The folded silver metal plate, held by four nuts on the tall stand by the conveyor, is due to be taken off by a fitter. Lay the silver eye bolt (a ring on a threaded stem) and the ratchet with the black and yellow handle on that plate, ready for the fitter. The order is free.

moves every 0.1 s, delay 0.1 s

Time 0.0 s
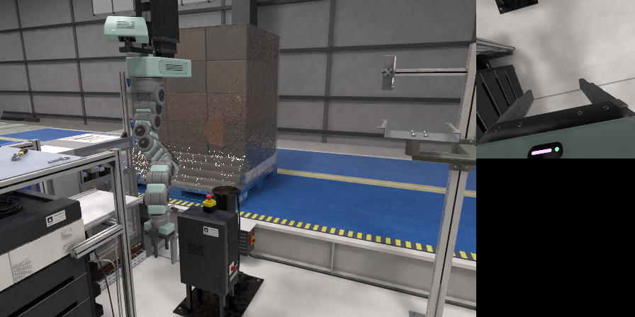C514 R421678526500600500591500458110e421600580

hold
R500497499
R500490499e500491500
R500482500e500482500
R499476500e500477500
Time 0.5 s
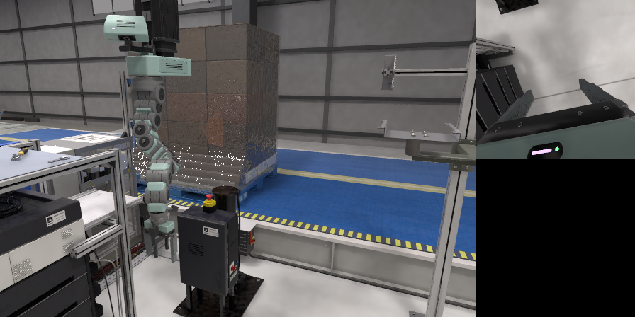C514 R421674525500600500591500458110e421599580

R500476501e501478500
R501478499e500480500
R500480500e499480499
R499482500e500481500
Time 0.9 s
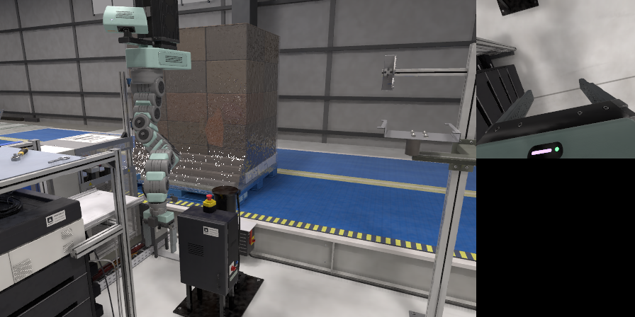C514 R421665525500600500591500457110e421590580

R500487501e498484500
R500494500e498490500
hold
hold
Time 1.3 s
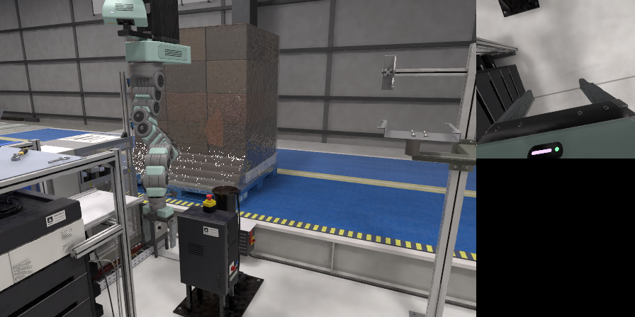C514 R421660526500600500591500457110e421583580

hold
R500499500
R499498499500500500460
R495493496500502500460
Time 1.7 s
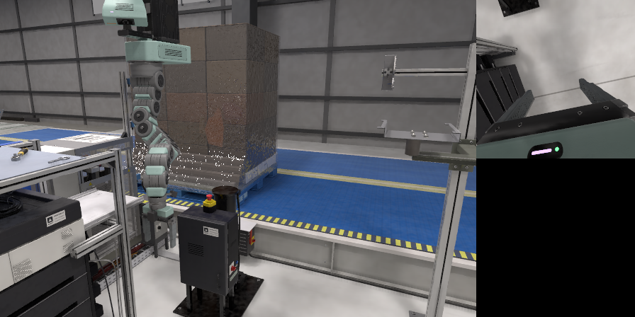C514 R421660526500600500591500458110e421583580

R490485492500504500460
R483475487500507500500e492481486
R478467483500509500500
R476462480500510500460
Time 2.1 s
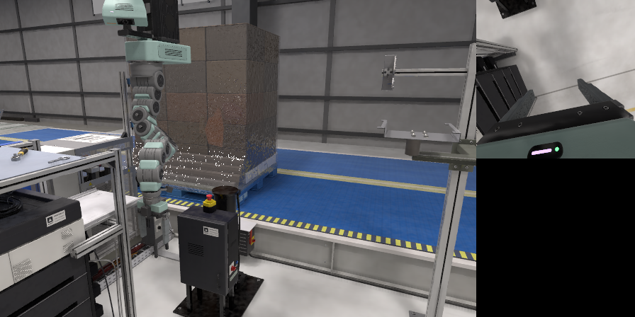C514 R415652521500600499587500451099e419579577

R474461479501511500460
R473461480501511500460
R471462483501510500466e476473477
R470461484501510500500e472467481
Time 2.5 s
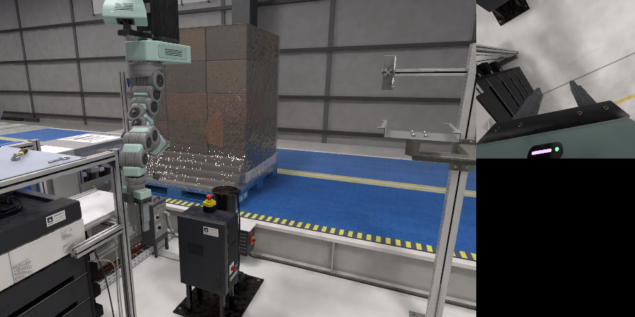C514 R405637514500600499579499439067e412569568

R469460484501511500500e463461482
R468461482500511500500e453460483
R474472485500508500500e458471486
R487488494
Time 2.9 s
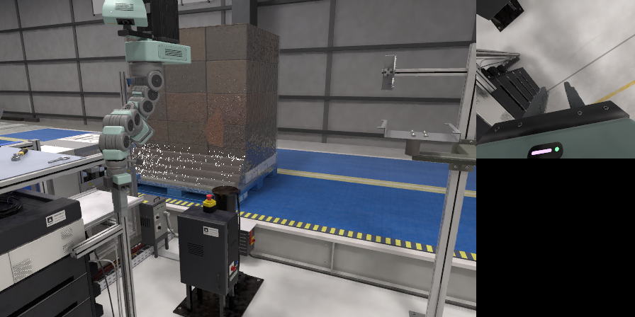C514 R391619506499600499568500426042e397554561

R498498499501501499500
hold
hold
hold
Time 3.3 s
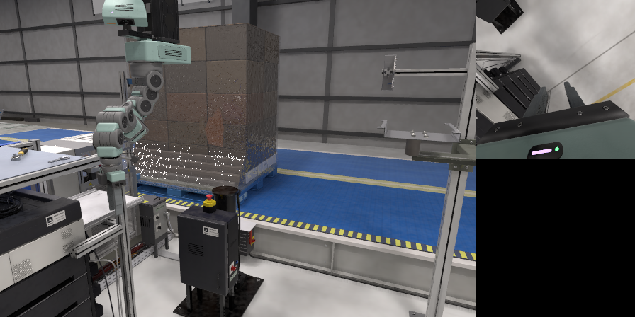C514 R389618505500600500566500425042e391551558

B500504495
B499509488
B498515480
B497522472
B497528464
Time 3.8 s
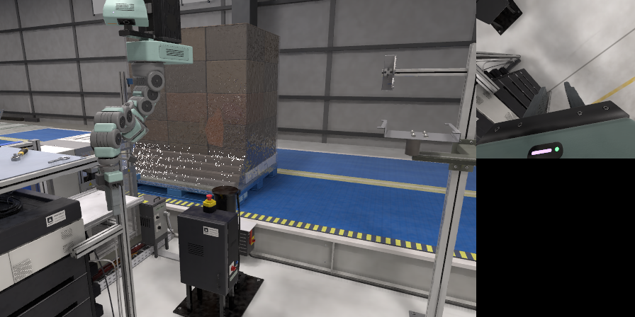C514 R387618504500600500564500423042e390551558

R501500500 B497533457
B497537451
B497542445
B496547439
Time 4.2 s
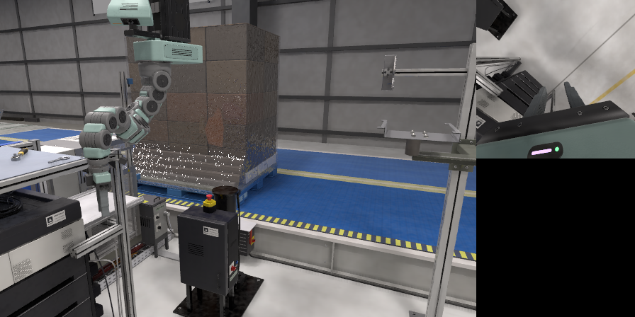C514 R378618502500600500553500415042e389551554

B496551434
B496554430
B497556426
B497559423
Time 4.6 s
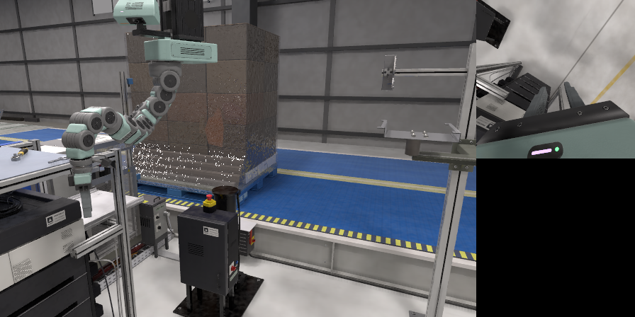C514 R364618500500600500535500406042e385551550

B497561421
B496562420
B496562419
B497561419
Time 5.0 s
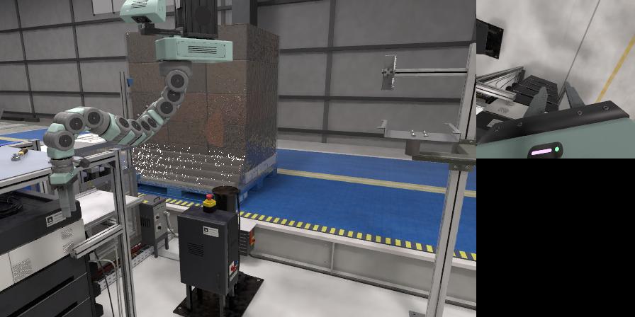C514 R348618502500600500511500401042e380551545

B497561420
B497560422
B496558424
B496555428
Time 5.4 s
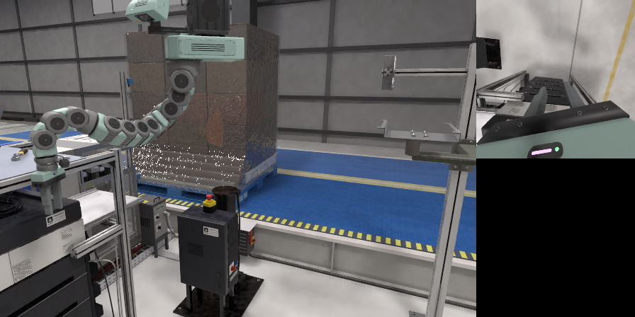C514 R331618508500600500487500401042e373551542

B497551432
B497548437
B497544442
B496540448
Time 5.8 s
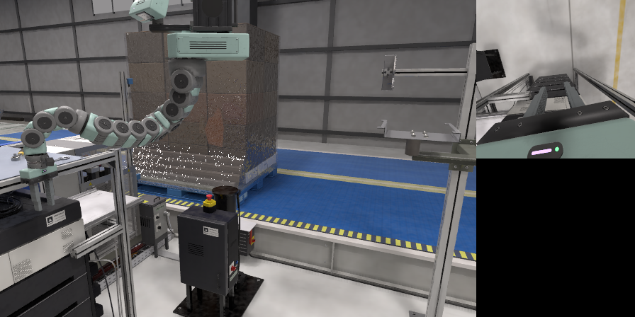C514 R319618517500600500466500406042e367551541

B497535455
B497529462
B498524468
B498518476
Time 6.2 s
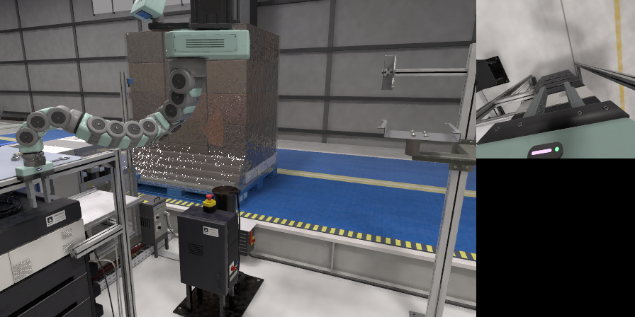C514 R312618524500600500453500412042e363551541

B498512484
B499506492
hold
B500500499
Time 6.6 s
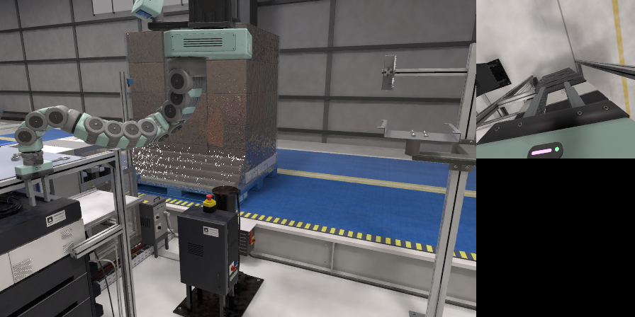C514 R309618527500600500448500415042e361551541

B500502498
B499503496
B499504494
B499505493
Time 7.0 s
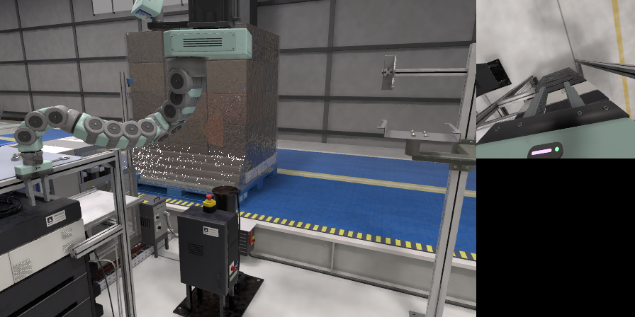C514 R309618527500600500448500415042e361551541

B499507492
B499507491
B499507491
B499508490
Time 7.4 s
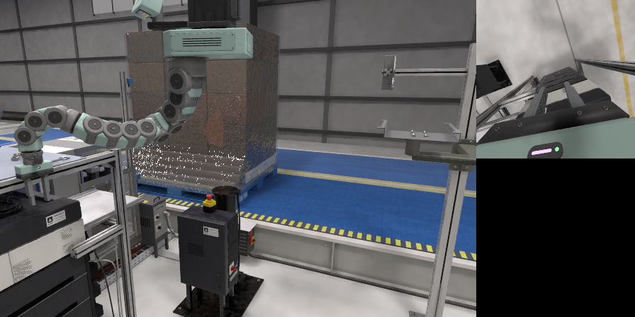C514 R308618529500600500446500416042e360551541

B499509488
B499510487
B499510487
B499510487
